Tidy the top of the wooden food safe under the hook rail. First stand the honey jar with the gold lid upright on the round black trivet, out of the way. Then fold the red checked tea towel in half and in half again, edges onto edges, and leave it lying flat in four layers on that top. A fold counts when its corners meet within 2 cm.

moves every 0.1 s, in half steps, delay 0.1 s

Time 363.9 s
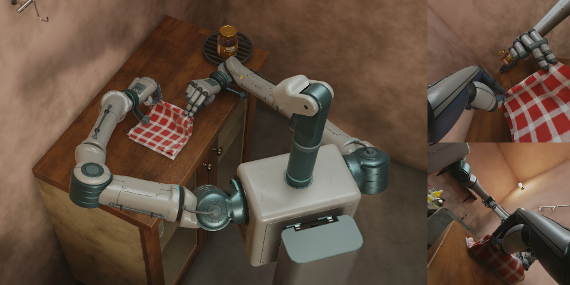C551 R488846555441552439474415453000t516543622i522556621m507553625r492529564l483531556e574828535 L461845569520591536456541421000t518457622i523443622m506449623r492471564l483469556e433787452

R505514510511502493500 L508514514472500516500
R505514508510500495500 L508512514472502516500
R505512508510500495500 L507510516475502515500
R505510508513502494500 L508512514475500515500
R505510508513502494500 L509512512475500515500
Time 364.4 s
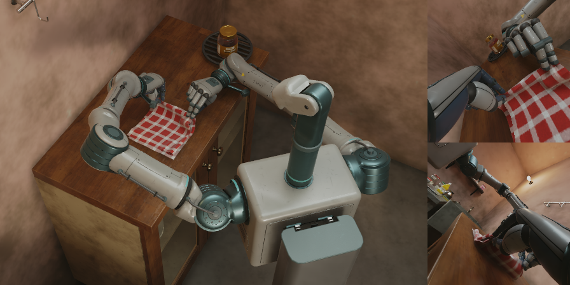C551 R489850557443561445469422445000t516543622i522556621m507553625r492529564l483531556e575826536 L462849572507599512451514414000t518457622i523443622m506449623r492471564l483469556e443772467

R505512508511500493500 L507512511475500515500
R501510505511500493500 L505510510475502515500
R501508503510502495500e511504502 L505510510477502514500
R504508505510502495500 L507512509478500513500
R504508505510502495500 L507510509478500513500
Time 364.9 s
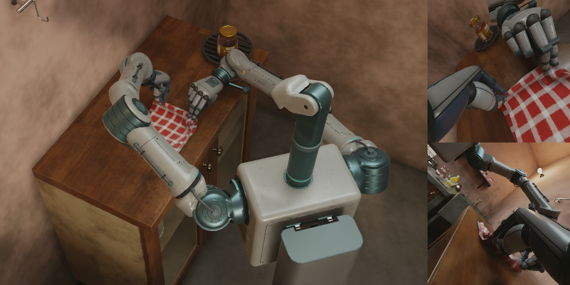C551 R490853559447571453464431437000t516543622i522556621m507553625r492529564l483531556e578826537 L463852574493599488450486414000t518457622i523443622m506449623r492471564l483469556e455765483

R502506504510500495500 L507510509480502514500
R501504503508500495500 L505508508484500511500
R502504501508500495500 L503508507483500509500
R502506501508500495500 L501508505485500510500
R501504503507500497500 L504506505488500509500
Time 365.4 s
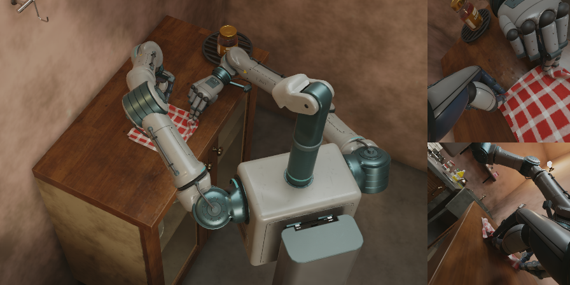C551 R491855560450577459460438432000t516543622i522556621m507553625r492529564l483531556e580825538 L465855575483594470452466419000t518457623i523443622m506449623r492471564l483469556e465766493

hold
hold
hold
hold
hold
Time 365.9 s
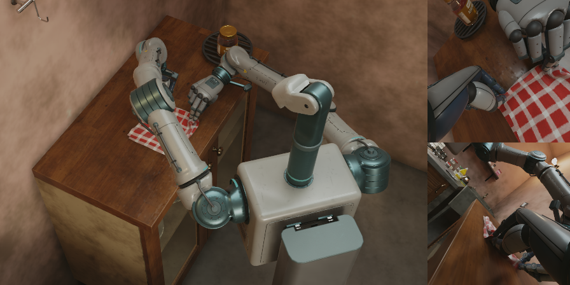C551 R491856560452579462459441430000t516543622i522556621m507553625r492529564l483531556e581825539 L465855576479591465454460421000t518457623i523443622m506449623r492471564l483469556e468767496

R502502501t502522488i499493498m498485491r499500500l500500502 L501500503t501475486i498509497m499513492r499500500l500500502
Rt501510494i500499500m499494495r499501504l501499505 L501498503t499488493i499503499m500503496r500499506l500499505
Rt499495499i501504501m499506498r500501506l500500509 L501498503t498505498i500496501m501492499r500499506l500499511
Rt499489501i501506502m499509499r500502511l499502512 L502498504t498510500i501494501m501488500r499498511l500500508
Rt498487501i501506501m500509499 Lt497512501i501494501m500488501l500500504
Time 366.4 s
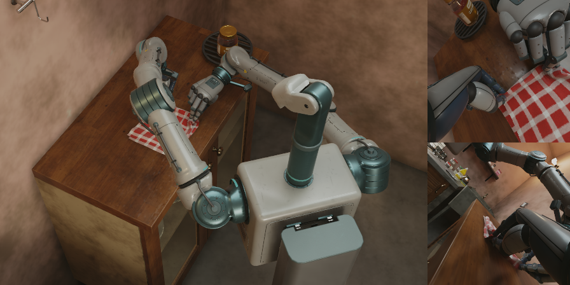C551 R491856561451579462459441430000t516543620i523558622m506555623r492529569l483530561e581825539 L465855576479591465454460421000t518458621i523442622m506447622r492471569l483469561e468767497

Rt499492501i500503501r499502506 Lm500493501l500499502
Rm500502500 L498502499498500499500t499503500i500499500m500499500r500499503l500499505
Rl500500501
Rm500499500 L500500500500500500500t500499500r500500501
Rt500501500m500499500l501500501 Ll500499502
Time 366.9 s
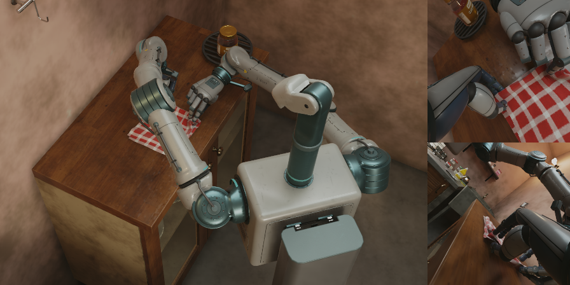C551 R491856561452579462459441430017t515531622i523563623m506564623r491532578l482532570e581825539 L465855576480591465454459421017t515468622i524437623m506436623r491469578l482468569e468768497

R502498501 L502498501
R504498505 L502496504
R507498509 L503494507
R507496511 L505492508
R507494511 L505490508
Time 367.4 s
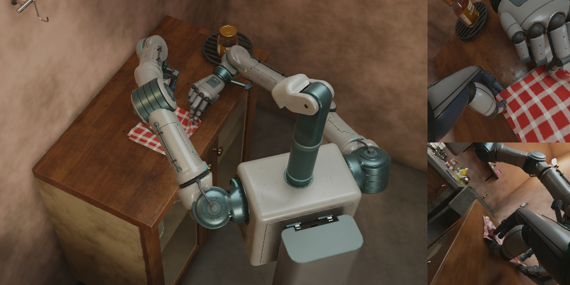C551 R492855561451579462459441430016t515532622i523563623m506563623r491532579l482532570e581824539 L466854577479591465454459421016t515468622i524437623m506437623r491469579l482468570e469768497

R508494510 L504488509
R508492510 L504486509
R508492510 L504486509
R509490508 L504484509
R509488508 L504484509
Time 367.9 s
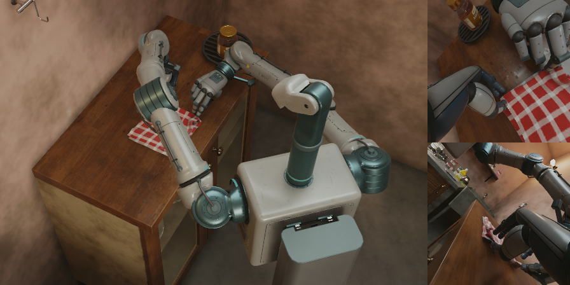C551 R495854564451579462459441430016t515532622i523563623m506563623r491532579l482532570e580822539 L467851580479591465454459421016t515468622i524437623m506437623r491469579l482468570e470768498

R509486505 L504484509
R507486504 L504484509
R507484504 L503484507
R507484504 L501486505
R506486501 L501486505
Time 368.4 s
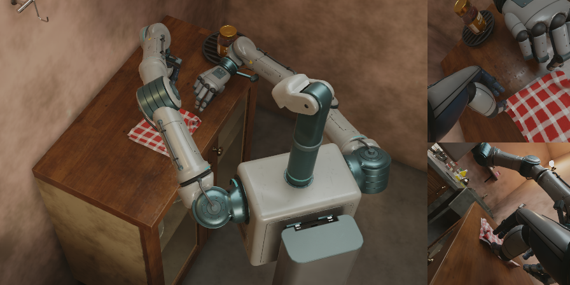C551 R497850566451579462459441430016t515532622i523563623m506563623r491532579l482532570e582821540 L468847582479591465454459421016t515468622i524437623m506437623r491469579l482468570e472768499

R504488500 L501488505
R503490502 L501490503
hold
hold
hold
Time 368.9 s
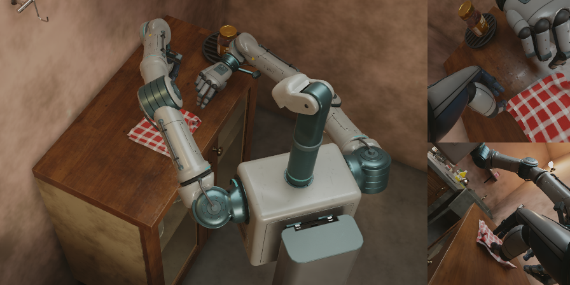C551 R498847566452579462459441430016t515532622i523563623m506563623r491532579l482532570e584820541 L468844583479591465454459421016t515468622i524437623m506437623r491469579l482468570e472768500

R498498496502500497500t500504500i500494499m500496500 L498500496503500499500t500495500i500504499m500505500
R495498490506500494500 L497500493504500498500
R492496486507500492500t500504500m500496500 L496500491505500496500i500503500m500505500
R490496485508500491500t500503499i500499500r500499499 L496500488507500497500t500498500m500502500
R490496485511498490500t501510496i499496499m500495498r500499496l501500498 L493498489507500497500
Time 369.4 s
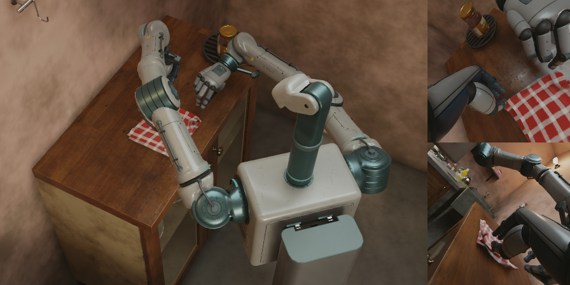C551 R497846565455582464457445428007t515536622i523558622m506559623r491532579l482532570e585820542 L468844582481592467453462420007t515463622i524440622m506441623r491469579l482468570e470767498

R490496485511498490500t500502499i500499499m500499499r500500499l500500501 L493500489508502495500i500499500
R489496484509498489500t501507498i500496499m500496499r500499497l501500498 L493500489508502495500t500495498i500501500m500503499r500500498l500500499
R487498483509498489500t500496502i501501501m500501501r500500501l500500501 L494500487508500495500t500499500i500502500m500501500r500500499l500500501
R488498481512498488500t501505498i500497499m500497499r500499498l501500499 L492502486508500495500t500501500m500499500l500500501
R488498481512500488500t499495502i500503501m500502501r500500501l500501502e499494502 L492502486509500493500
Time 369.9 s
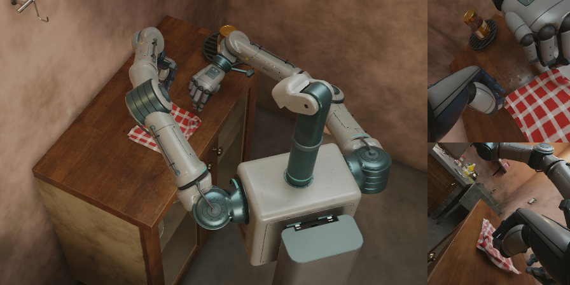C551 R494846560465590472453458422000t516541620i524555621m506555622r491531577l482532569e586816542 L466844578485596475451470418003t515461621i524441622m506444623r491468578l482468570e464763491

R487496483512500488500m500502501 L494502487509500493500m500499500
R486496480513498487500 L492500486510500495500
R486496480514498485500t500498501 L490502485510500495500
R486498480513498487500 L492502486510500495500
R485498482513498487500 L494502487509500493500
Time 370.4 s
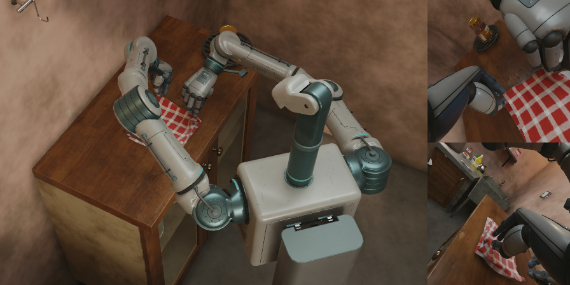C551 R491845556476595482450472418005t515538622i523558622m506557623r491531578l482533570e584813542 L464844575489598483450480416005t515463622i524442622m506442623r491468579l482468570e459762485

R487500483514498485500 L492502486509500493500
R487504483514498485500 L490506485510500495500
R485506479513498487500 L490510485511500493500
R485510479513500487500 L490512485511500493500
R484512481513500487500 L490514485511500493500
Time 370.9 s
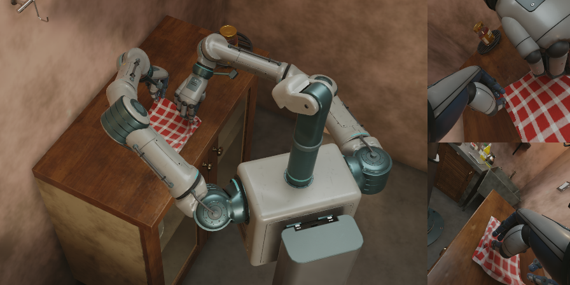C551 R488846551489599494449489415005t515538622i523558622m506557623r491531578l482533570e579808541 L462846572495600492449491415005t515463622i524442622m506442623r491468579l482468570e453763477

R487518483513500487500 L491516488511500493500
R489518484511500486500 L492518490511500493500
R492516490510500487500 L495518492510500495500
R496516495508500491500 L498518496508500495500
R498516499506500494500 L501518498
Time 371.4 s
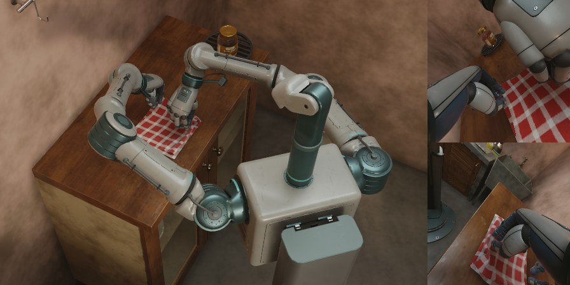C551 R485851547502600505448505415005t515538622i523558622m506557623r491531578l482533570e573804539 L460850569501600503449503414005t515463622i524442622m506442623r491468579l482468570e446768470

R500518500e497512498 L500516500
R500516500 L500516500
R500516500 L500516500
R500516500 L500514500
R501516498 L500516500
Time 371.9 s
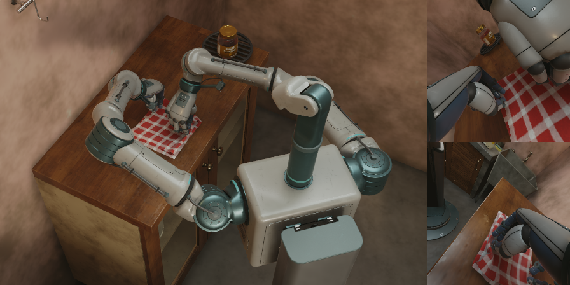C551 R485855547505600507448509415005t515538622i523558622m506557623r491531578l482533570e572806538 L460855569503600504448505414005t515463622i524442622m506442623r491468579l482468570e444771470

R500514500 L500514500
R499512502 L500512500
R500506500 L500508500
hold
Rm500502501
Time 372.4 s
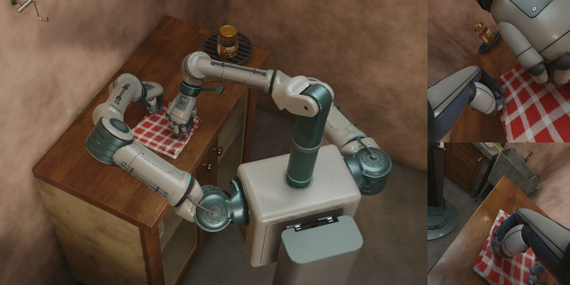C551 R485858547505600507448509415004t515538622i523558622m506556622r491531578l482533570e572808538 L460858569503600504448505414005t515463622i524442622m506442623r491468579l482468570e444773471

hold
Ri501500500
Rt499489500 Lt500500501
Rt497479502
Rt497477502
R501504503t497480500
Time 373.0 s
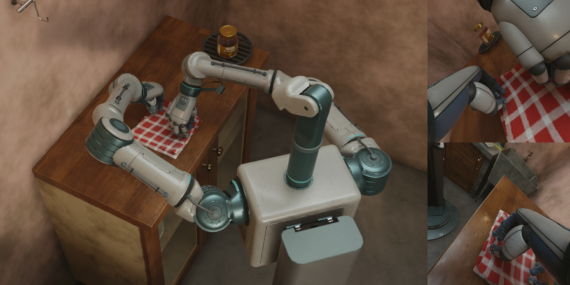C551 R485858547505600507448509415017t513524623i524557622m506556622r491531578l482533570e572808538 L460858569502600504449505414005t515462622i524442622m506442623r491468579l482468570e444773471

Rt498485500
Rt498489499
Rt498491499
Rt499492499
Rt498490499 Lt501501500
